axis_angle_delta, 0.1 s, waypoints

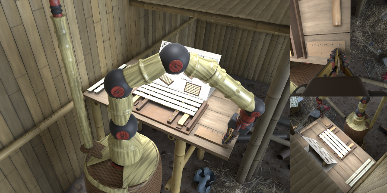R 362 -390 824, 10 25 -96, 0 -97 -25, 2. Base. Camera -522 -485 1713, 66 44 -61, 54 -84 -2

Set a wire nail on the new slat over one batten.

position: 0.0 0.0 2.0; rotation: -0.13 -0.92 0.36 0.5; gripper: 0.0
base: 0.0 0.0 0.0
